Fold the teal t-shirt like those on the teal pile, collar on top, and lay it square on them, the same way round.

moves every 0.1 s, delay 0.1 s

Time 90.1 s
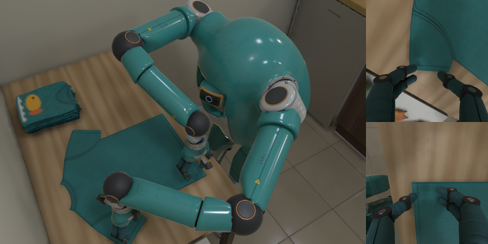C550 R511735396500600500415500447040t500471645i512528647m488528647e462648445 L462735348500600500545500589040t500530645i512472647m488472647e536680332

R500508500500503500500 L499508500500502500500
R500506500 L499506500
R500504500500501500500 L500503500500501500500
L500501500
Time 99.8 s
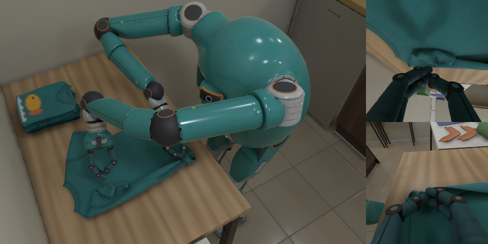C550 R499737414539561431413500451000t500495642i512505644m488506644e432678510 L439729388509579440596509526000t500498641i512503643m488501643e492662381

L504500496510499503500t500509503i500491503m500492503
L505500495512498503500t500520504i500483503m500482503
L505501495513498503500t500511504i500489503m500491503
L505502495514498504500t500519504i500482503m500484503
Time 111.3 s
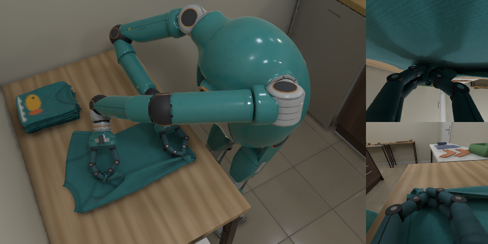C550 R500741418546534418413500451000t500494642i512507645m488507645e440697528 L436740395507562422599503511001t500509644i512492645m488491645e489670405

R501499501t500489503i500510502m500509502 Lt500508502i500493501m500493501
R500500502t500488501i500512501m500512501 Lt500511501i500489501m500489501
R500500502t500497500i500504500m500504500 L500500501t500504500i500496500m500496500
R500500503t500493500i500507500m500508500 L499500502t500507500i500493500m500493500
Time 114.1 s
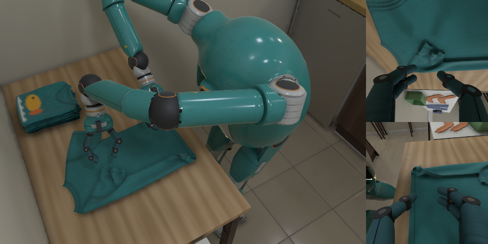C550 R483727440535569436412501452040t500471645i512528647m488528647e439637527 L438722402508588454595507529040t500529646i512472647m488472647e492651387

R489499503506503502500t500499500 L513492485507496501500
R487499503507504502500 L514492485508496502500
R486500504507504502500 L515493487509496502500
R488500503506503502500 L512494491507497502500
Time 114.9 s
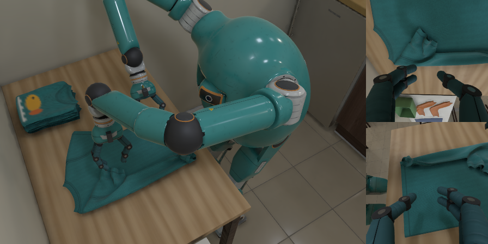C550 R473726443526580446408504462041t500470645i512528647m488528647e444622519 L448716393506596473592505538040t500529646i512472647m488472647e502646364

R488500502506503502500e500502507 L511497495507497501500
R482499502508504503500e500505511 L515493495510496503500
R479502504510505502500e498508510 L519498496512495503500
R476499503509505502500t500499500i500501500m500501500e498506508 L519497498512495503500
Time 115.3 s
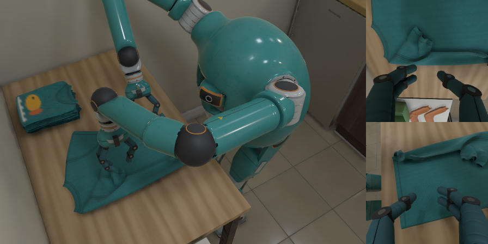C550 R467727444521586453406505467041t500470645i512528647m488528647e444623522 L454715391504599485590503544040t500529646i512472647m488472647e508645356

R474498502509505503500e498504504 L519497504508497502500
R474500502510505503500e497506500 L521503510504499501500
R471501502510505503500e496510501 L521504519502499500500
R467499501509505503500e495513503 L521501526e499496502
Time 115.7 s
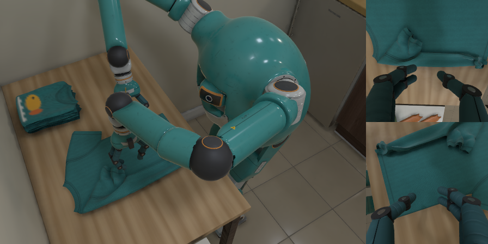C550 R456727445515592464403506475042t500469645i512529647m488529647e443626524 L462715394501600496588501547040t500529646i512472647m488472647e516645347

R462500501508505503500e493514500 L522504533501500500500e494495507
R459500500508505503500 L521505538501500500500e491497510
R457501499508505502500 L520507542502499500500e485500516
R456502498508504502500i500501500m500501500 L519508544
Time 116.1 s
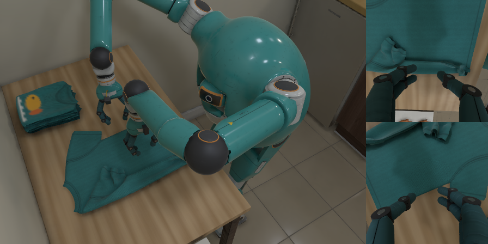C550 R439727446509597476402505483043t500469645i512529647m488529647e441630524 L472717409501600497588501548040t500529646i512472647m488472647e514644350

R458503499508504503500 L515508545
R461502498508504503500 L512509545502500500500
R466503498508504503500 L509509541
R472503497507504503500 L505509536501499500500
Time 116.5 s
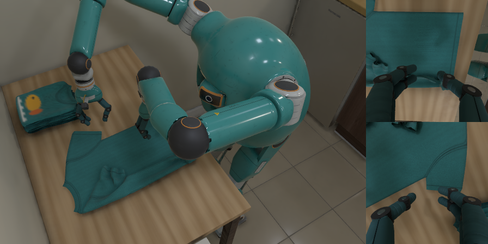C550 R421728446505599487401504489043t500469645i512530647m488530647e438633516 L478721429501600499587500549040t500529646i512472647m488472647e505645360

R479503497506504502500 L501509532
R485504498506503502500 L498511529501500500500
R489505498504502502500 L496512526e488506523
R492507497 L496514524
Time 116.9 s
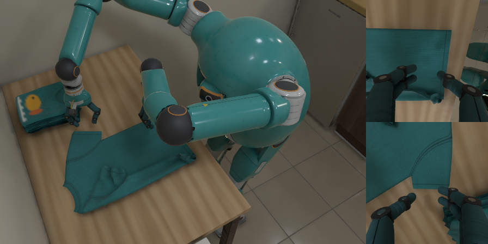C550 R412730445502600496400502494043t500469645i512530647m488530647e437635508 L478725443501600500587500549040t500529646i512472647m488472647e497648371

R494509497501501501500e499503489 L497514523
R495510497502501501500 L497515522
R496509496 L497514520
R497510497 L497514519
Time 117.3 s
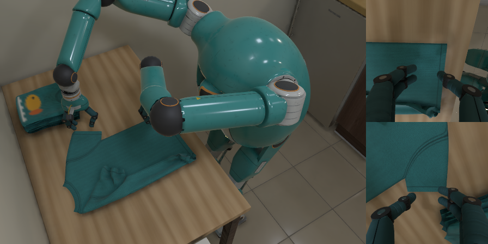C550 R409733444501600499400501496043t500469645i512530647m488530647e436637503 L477731452501600500587499549040t500529646i512472647m488472647e493651381

R498509497501501500500 L497514517
R498509497 L498513515
R499508497 L498511513
R500507497500500501500 L498509511
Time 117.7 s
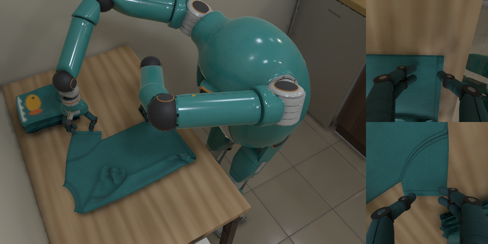C550 R408737442501600500400501497043t500469645i512530647m488530647e435640500 L476737460501600500587499549040t500529646i512472647m488472647e490656389

L499506507
hold
hold
hold
R500503501 L499502500
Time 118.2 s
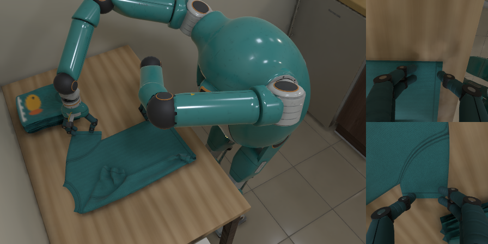C550 R408739442500600500400500497043t500469645i512530647m488530647e435641499 L475739462501600500587500549040t500529646i512472647m488472647e490658392

R501506501 L499505500500500501500
R501508502 L500507500
R501509502 L500508501
R501508502 L499508501
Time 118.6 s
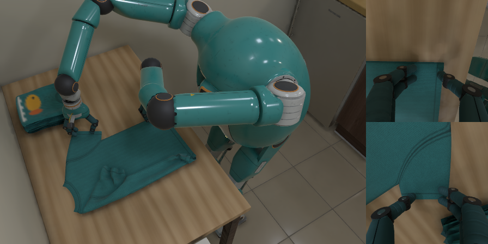C550 R409741442500600500400500497043t500469645i512530647m488530647e435642499 L475741462500600500587500549040t500529646i512472647m488472647e489659393

R501507501501501500500 L499506501
L499503500
R500501500500500500500
hold
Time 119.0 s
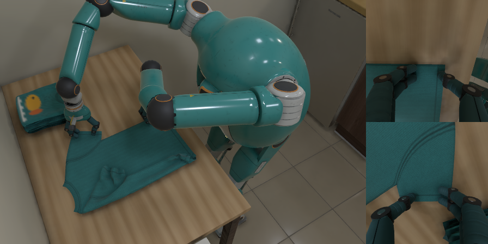C550 R409744443500600501400500498043t500469645i512530647m488530647e435643499 L475744462500600500587500549040t500529646i512472647m488472647e489661393

R500500501
hold
R500502500 L500501500
R500503500 L500503500
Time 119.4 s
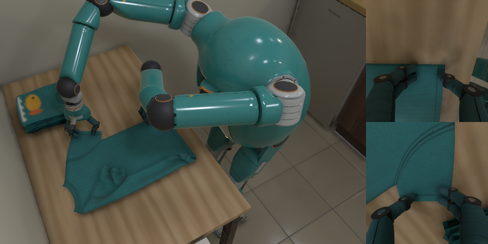C550 R409744443500600500400500498043t500469645i512530647m488530647e434643499 L475744462500600500587500549040t500529646i512472647m488472647e489661393

R500503500 L500504500
R500504500 L500503500
L500504500
L500503500
Lt500501500
hold
R500503500t500506499i500496500m500496500 Lt500495499i500504499m500504499
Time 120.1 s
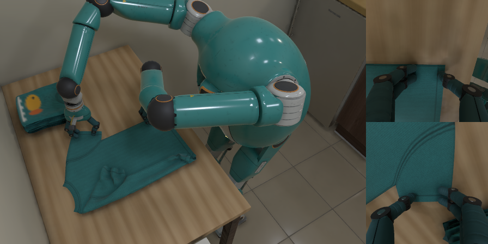C550 R409744443499600500400499498043t500469645i512530646m488530646e434643499 L475744462500600500587500549040t500529645i512472647m488472646e489661393

Rt500512497i500492498m500492498 L500503499t500489497i500508498m500508498
Rt500516496i500488498m500488498 Lt500484495i500512497m500512497
R500502500t500513497i500489498m500489498 L499502499i500510498
R500502500i500492499m500492499 Lt500491498i500508499m500508499
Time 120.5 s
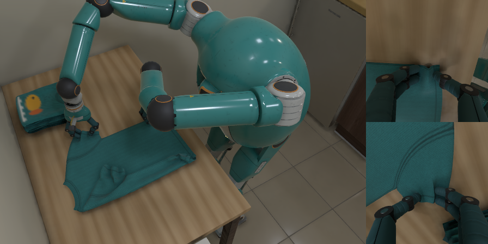C550 R409745443500600500400500498023t500481643i512522645m488522645e434644499 L475745462500600500587500549020t500517642i512480644m488479644e489661393

R500502500t500502500i500496500m500496500 L500501500t500498501i500503500m500504500
R500502500t500499502m500499501 L500502500t500502503i500500501m500501501
Rt500497502i500501501 Lm500500502
R500503500t500497502i500501502m500502502 L500502500t500504503i500498502m500499502
L500503500
Rt500497502i500502502
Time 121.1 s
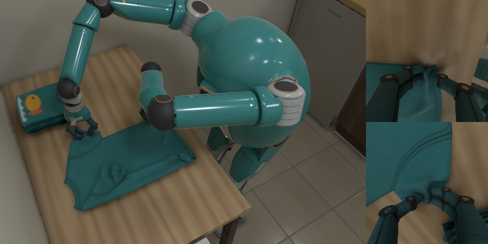C550 R409745443500600500400500498015t500484643i512516645m488516645e434644499 L475745462499600500587501549013t500514643i512484645m488484645e489661393

Ri500502501 Lt500504502
Rt500496501i500503501m500503501 L500503499t500505502i500498501m500497502
Rt500494501i500505501m500505501 Lt500507502i500495501m500495502
R500503500t500492501i500507501m500507501 Lt500509502i500494501m500494502
Rt500492502 L500503499t500509502i500494501m500493501
Rt500493502i500507502m500507502 Lt500509502i500495501m500493502
